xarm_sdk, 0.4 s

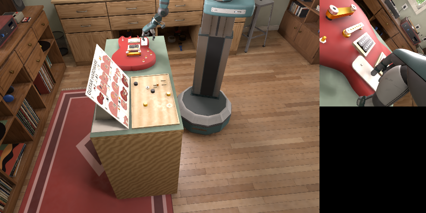R 152 -490 931, -12 -4 -99, 33 -94 0, 35, tips 15 12 124, 15 81 126, 7 44 75. Base. Camera 1562 -25 1728, -67 -19 -72, -25 97 -2
arm.set_servo_cartesian([152.3, -489.7, 930.8, 179.8, 7.2, 19.2])
arm.set_gripper_position(314)
arm.move_thumb(14.8, 11.9, 124.2)
arm.move_index(14.9, 80.9, 125.6)
arm.move_middle(6.5, 43.9, 74.5)
base.move(0.0, 0.0, 0.0)

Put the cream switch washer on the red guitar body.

arm.set_servo_cartesian([152.0, -490.0, 940.4, 180.1, 7.2, 19.2])
arm.set_gripper_position(313)
arm.move_thumb(15.6, 12.3, 124.2)
arm.move_index(15.1, 81.3, 125.7)
arm.move_middle(6.5, 43.9, 73.8)
